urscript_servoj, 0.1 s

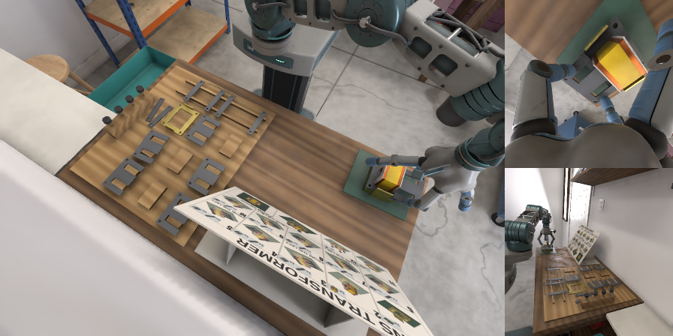R joints -26 -47 64 42 1 75 -110, 365 580 59, 0 -2 -100, -100 -4 0, 72, tips 0 -45 157, 124 0 137, 0 46 158, -113 0 147. Torso joints 590. Base. Camera 758 335 617, -37 -21 -91, -51 86 1
servoj([-0.4519, -0.8267, 1.1157, 0.7319, 0.0206, 1.3164, -1.9251])
rq_move(141)
set_thumb([0.000, -0.045, 0.157])
set_index([0.124, 0.000, 0.137])
set_middle([0.000, 0.046, 0.158])
set_ring([-0.113, 0.000, 0.147])
set_torso([0.590])
set_base([0.000, 0.000, 0.0000])

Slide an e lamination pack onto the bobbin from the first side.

servoj([-0.4420, -0.8383, 1.1096, 0.7408, 0.0211, 1.3137, -1.9230])
rq_move(165)
set_thumb([0.000, -0.013, 0.146])
set_index([0.127, 0.000, 0.135])
set_middle([0.000, -0.003, 0.134])
